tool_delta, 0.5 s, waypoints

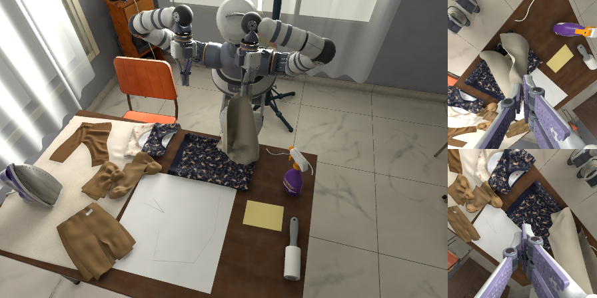R -176 708 901, -9 95 -30, 86 23 46, 0. L 55 707 835, -8 95 -30, 49 -23 -84, 2. Camera 1064, -3 78 62, 100 3 0

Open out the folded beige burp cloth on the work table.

L500500500500500500498
